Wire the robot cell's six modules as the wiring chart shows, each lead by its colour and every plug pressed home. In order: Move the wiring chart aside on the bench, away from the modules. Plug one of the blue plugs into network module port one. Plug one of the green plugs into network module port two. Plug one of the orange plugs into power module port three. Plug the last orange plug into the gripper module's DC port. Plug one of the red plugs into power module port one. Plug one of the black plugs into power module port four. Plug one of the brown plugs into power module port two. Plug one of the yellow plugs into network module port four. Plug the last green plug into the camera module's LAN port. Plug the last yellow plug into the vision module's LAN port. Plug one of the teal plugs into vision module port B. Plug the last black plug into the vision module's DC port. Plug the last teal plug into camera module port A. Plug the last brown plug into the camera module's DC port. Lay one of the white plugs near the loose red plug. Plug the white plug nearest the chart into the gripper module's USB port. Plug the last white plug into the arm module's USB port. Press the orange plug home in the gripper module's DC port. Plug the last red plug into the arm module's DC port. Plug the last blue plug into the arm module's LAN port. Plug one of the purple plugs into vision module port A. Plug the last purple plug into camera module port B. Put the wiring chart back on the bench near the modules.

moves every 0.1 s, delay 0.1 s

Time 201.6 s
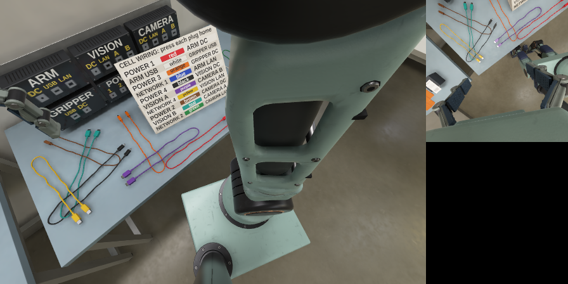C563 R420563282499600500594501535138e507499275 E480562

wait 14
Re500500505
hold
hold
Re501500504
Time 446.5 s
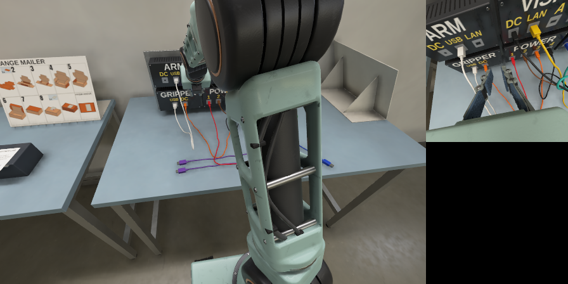C545 R481596423489573567599500516025e510511298 E492545

R488526513
R481515509
R477508506
R477505506
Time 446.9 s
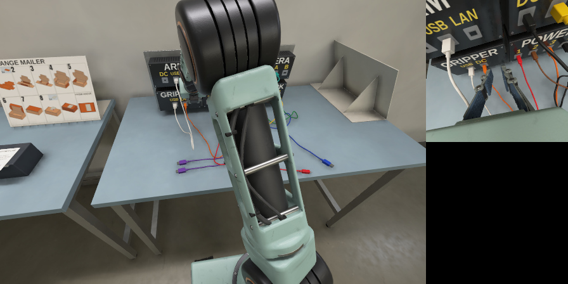C545 R476608429490573567599500515025e504517307 E492545

R479504505
R481504504
R489502502
R496500501
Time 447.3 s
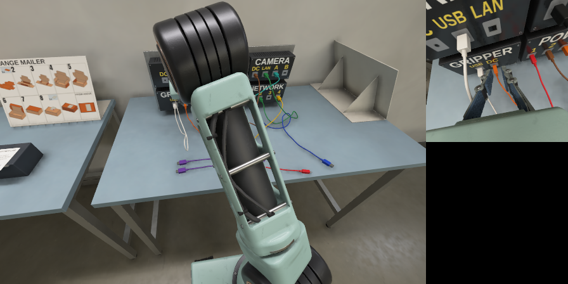C545 R467610431490574567599500515025e497521309 E492545

hold
hold
hold
hold
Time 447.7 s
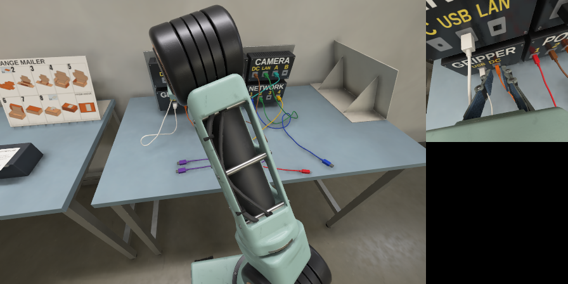C545 R465610432490573567599500515025e497521309 E492545

hold
hold
hold
hold
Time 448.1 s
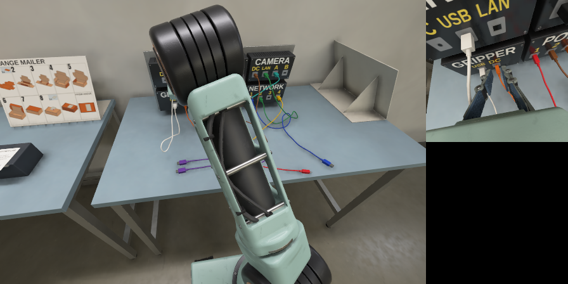C545 R465610432490573567599500515025e497521309 E492545

hold
hold
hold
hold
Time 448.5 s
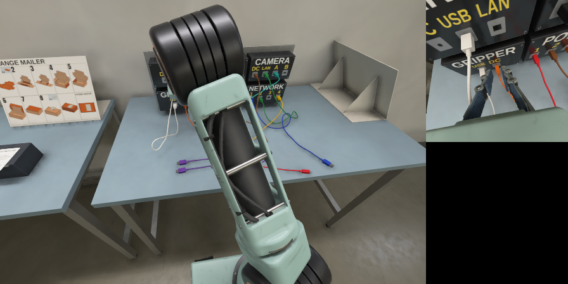C545 R466610432490573567599500515025e497521309 E492545

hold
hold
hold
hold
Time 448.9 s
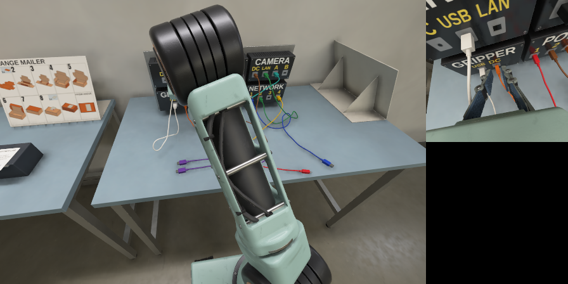C545 R466610432490573567599500515025e497521309 E492545

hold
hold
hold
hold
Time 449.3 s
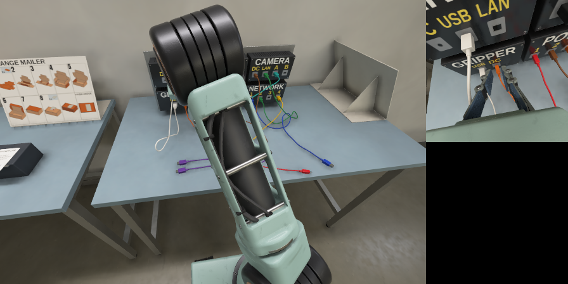C545 R466610432490573567599500515025e497521309 E492545

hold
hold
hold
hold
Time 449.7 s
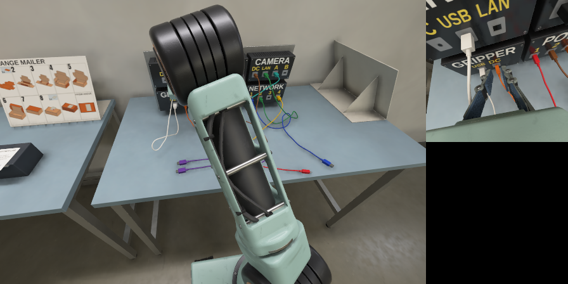C545 R466610432490573567599500515025e497521309 E492545

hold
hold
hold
R499506504
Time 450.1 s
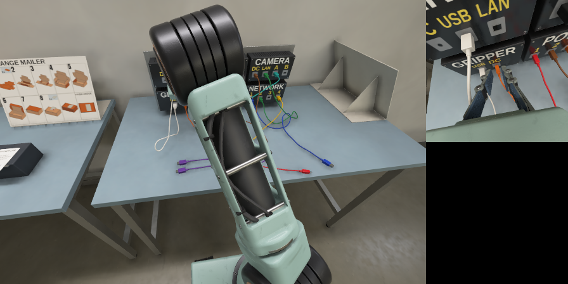C545 R466610432490573567599500515025e497521309 E492545

R498512508501500501500
R498514509
R499512507
R499511506
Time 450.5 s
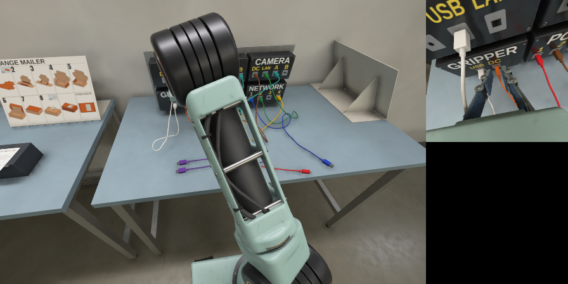C545 R465614434489573568599501515025e496524312 E492545

R499509505
R500506503
hold
hold
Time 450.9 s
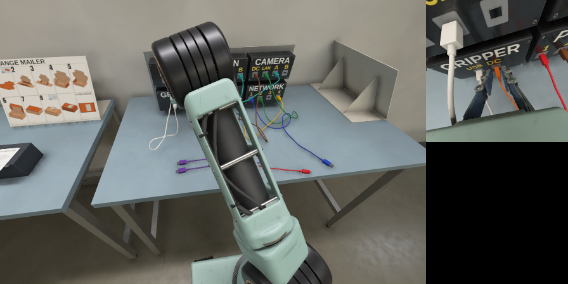C545 R465618436489573568599501515025e495526315 E492545

R500500500500500500475
hold
hold
hold
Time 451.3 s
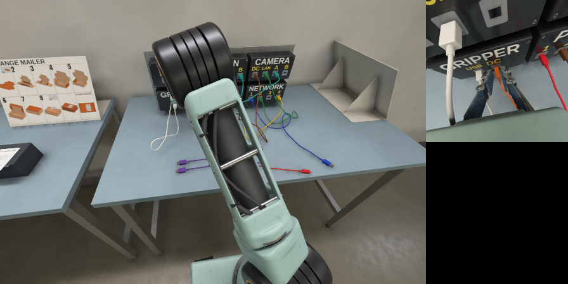C545 R465618437489573568599501515016e495526315 E492545

hold
hold
hold
hold
R499500503
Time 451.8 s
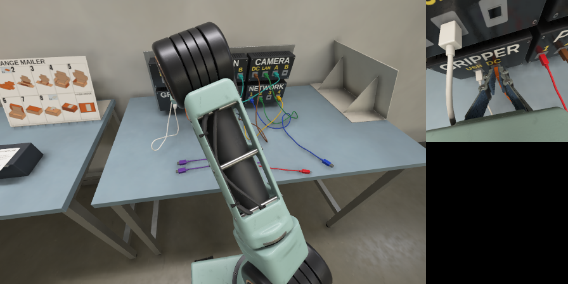C545 R465618437489573568599501515011e495526315 E492545

R499500507
R498500511
R498500512
R498500512
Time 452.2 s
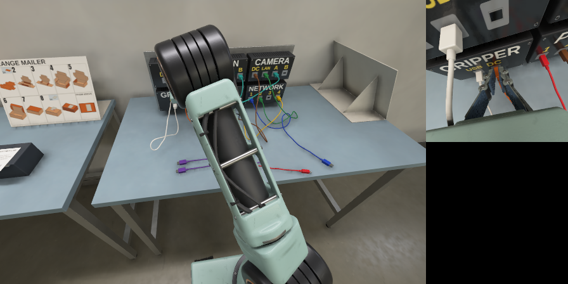C545 R464618438490574566599500515011e495527317 E492545

R498501511
R499501507
R499501504
hold
